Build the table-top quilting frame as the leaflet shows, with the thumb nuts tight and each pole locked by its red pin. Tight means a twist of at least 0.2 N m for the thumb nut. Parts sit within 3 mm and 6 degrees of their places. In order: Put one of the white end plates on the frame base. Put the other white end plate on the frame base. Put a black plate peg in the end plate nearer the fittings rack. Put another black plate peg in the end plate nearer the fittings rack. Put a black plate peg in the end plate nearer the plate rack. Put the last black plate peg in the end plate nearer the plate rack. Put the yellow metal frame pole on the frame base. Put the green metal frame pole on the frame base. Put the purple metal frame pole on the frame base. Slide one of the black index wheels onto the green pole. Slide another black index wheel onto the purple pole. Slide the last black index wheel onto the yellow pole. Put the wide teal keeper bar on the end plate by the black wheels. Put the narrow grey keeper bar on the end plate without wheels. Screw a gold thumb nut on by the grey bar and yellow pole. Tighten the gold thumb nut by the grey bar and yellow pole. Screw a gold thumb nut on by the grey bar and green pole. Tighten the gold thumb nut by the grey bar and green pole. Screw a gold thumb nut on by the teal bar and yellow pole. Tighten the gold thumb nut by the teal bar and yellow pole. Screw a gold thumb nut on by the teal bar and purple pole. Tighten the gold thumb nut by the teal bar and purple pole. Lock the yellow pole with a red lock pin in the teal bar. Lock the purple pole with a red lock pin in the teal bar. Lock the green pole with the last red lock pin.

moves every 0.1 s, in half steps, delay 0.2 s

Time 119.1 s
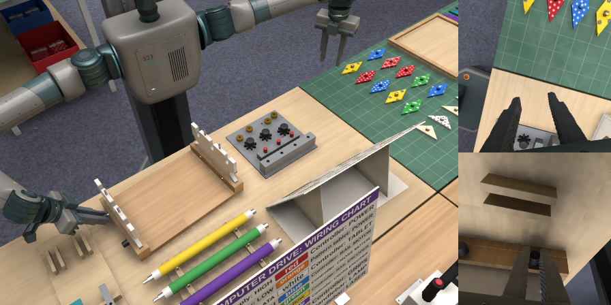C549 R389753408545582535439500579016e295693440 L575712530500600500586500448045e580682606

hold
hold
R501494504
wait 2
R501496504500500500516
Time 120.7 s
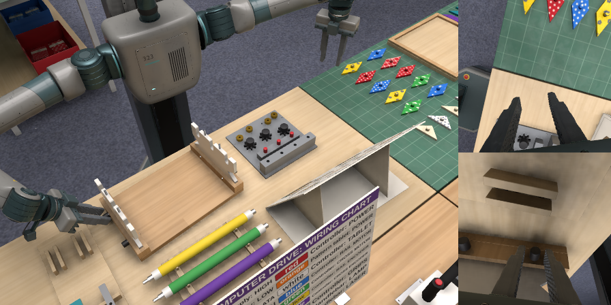C549 R389751408545582535439500579032e295693440 L575712530500600500586500448045e580682606

R488404476492502510500e513472486
R496394478491502513500 Le501502496
R504390476489502515500e531460469
R506392476488502518500 Le501506496
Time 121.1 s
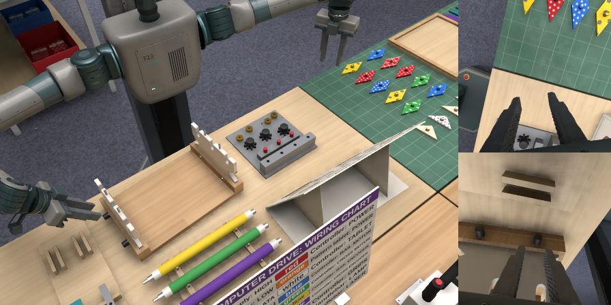C549 R387737404543584533439500579032e295690440 L575712530500600500586500448045e580682606

R510392475486502518500e544450464
R519406477488502518500
R533416477488502516505
R557444479489500515500
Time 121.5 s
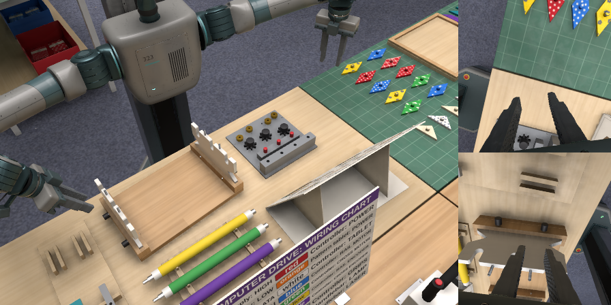C549 R388720400535590526440500580032e301684435 L575712530500600500586500448045e580683606

R578470482489500515500
R594490482491502513500
R604498479489502513500
R606502479491502513500
